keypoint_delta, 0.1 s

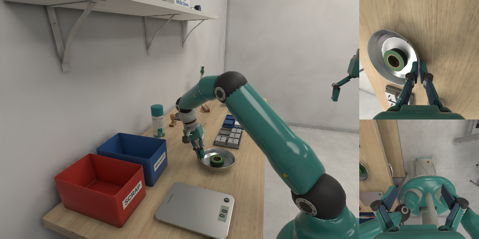R 548 220 608, 0 100 0, 93 0 -37, 96. L 76 492 751, 28 95 -12, -88 31 36, 5. Camera 522, -1 39 92, 100 3 0

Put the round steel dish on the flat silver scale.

R500500500 L499481500504499498497502501
